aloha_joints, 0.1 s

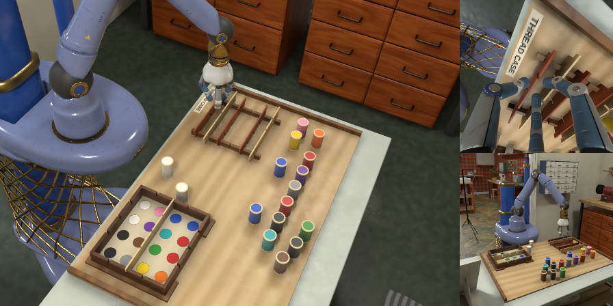R joints -59 22 -19 116 10 43 33, 355 272 62, 0 0 -100, 100 0 0, 26, tips 0 -21 147, 18 10 146, -18 10 147. Torso joints 466. Base. Camera 849 -806 1172, -25 61 -75, 90 43 6
[-1.031, 0.388, -0.336, 2.031, 0.182, 0.750, 0.584, 0.18, 0.000, -0.021, 0.147, 0.018, 0.010, 0.146, -0.018, 0.010, 0.147, 0.466, 0.000, 0.000, 0.000]

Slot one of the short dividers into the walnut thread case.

[-1.025, 0.408, -0.326, 2.044, 0.193, 0.716, 0.576, 0.18, 0.000, -0.022, 0.147, 0.017, 0.010, 0.146, -0.018, 0.010, 0.146, 0.466, 0.000, 0.000, 0.000]
